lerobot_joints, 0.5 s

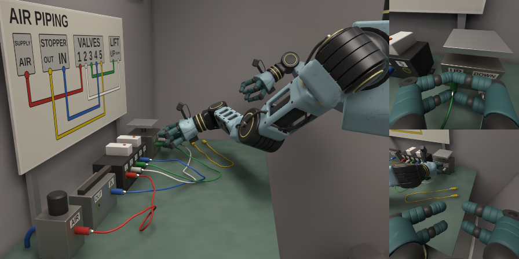R joints 26 33 -5 103 71 -78 57, 569 -192 173, 49 66 -57, 80 -60 0, 22, tips 19 -19 109, 19 19 109, -19 19 109, -19 -19 109. L joints 45 -9 -40 50 136 79 -6, 676 136 57, 68 61 -41, 66 -75 0, 0, tips 19 3 109, 19 -6 110, -19 -11 112, -19 8 108. Torso joints 706. Base. Camera -128 888 380, 63 -73 -25, -76 -65 0
{"right_j1.pos": 26.3, "right_j2.pos": 32.6, "right_j3.pos": -5.3, "right_j4.pos": 103.1, "right_j5.pos": 71.2, "right_j6.pos": -78.0, "right_j7.pos": 57.0, "right_grip.pos": 20, "right_thumb_x.pos": 18.6, "right_thumb_y.pos": -19.0, "right_thumb_z.pos": 108.9, "right_index_x.pos": 18.6, "right_index_y.pos": 19.2, "right_index_z.pos": 109.3, "right_middle_x.pos": -18.6, "right_middle_y.pos": 19.5, "right_middle_z.pos": 108.6, "right_ring_x.pos": -18.6, "right_ring_y.pos": -18.6, "right_ring_z.pos": 109.0, "left_j1.pos": 44.6, "left_j2.pos": -9.1, "left_j3.pos": -40.0, "left_j4.pos": 50.0, "left_j5.pos": 136.3, "left_j6.pos": 79.1, "left_j7.pos": -6.1, "left_grip.pos": 0, "left_thumb_x.pos": 18.6, "left_thumb_y.pos": 3.1, "left_thumb_z.pos": 108.8, "left_index_x.pos": 18.6, "left_index_y.pos": -6.1, "left_index_z.pos": 109.7, "left_middle_x.pos": -18.6, "left_middle_y.pos": -10.6, "left_middle_z.pos": 111.7, "left_ring_x.pos": -18.6, "left_ring_y.pos": 8.1, "left_ring_z.pos": 108.0, "t1.pos": 705.8, "forward.pos": 0.0, "left.pos": 0.0, "turn_left.pos": 0.0}

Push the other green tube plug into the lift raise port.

{"right_j1.pos": 26.8, "right_j2.pos": 32.3, "right_j3.pos": -5.8, "right_j4.pos": 102.5, "right_j5.pos": 71.0, "right_j6.pos": -77.9, "right_j7.pos": 56.9, "right_grip.pos": 19, "right_thumb_x.pos": 18.6, "right_thumb_y.pos": -19.1, "right_thumb_z.pos": 109.0, "right_index_x.pos": 18.6, "right_index_y.pos": 19.2, "right_index_z.pos": 109.2, "right_middle_x.pos": -18.6, "right_middle_y.pos": 19.5, "right_middle_z.pos": 108.5, "right_ring_x.pos": -18.6, "right_ring_y.pos": -19.2, "right_ring_z.pos": 109.1, "left_j1.pos": 45.8, "left_j2.pos": -9.3, "left_j3.pos": -39.6, "left_j4.pos": 47.5, "left_j5.pos": 136.2, "left_j6.pos": 77.6, "left_j7.pos": -5.4, "left_grip.pos": 0, "left_thumb_x.pos": 18.6, "left_thumb_y.pos": -9.5, "left_thumb_z.pos": 97.4, "left_index_x.pos": 18.6, "left_index_y.pos": 13.2, "left_index_z.pos": 90.4, "left_middle_x.pos": -18.6, "left_middle_y.pos": 11.7, "left_middle_z.pos": 89.2, "left_ring_x.pos": -18.6, "left_ring_y.pos": -10.2, "left_ring_z.pos": 91.2, "t1.pos": 705.8, "forward.pos": 0.1, "left.pos": 0.1, "turn_left.pos": 0.0}
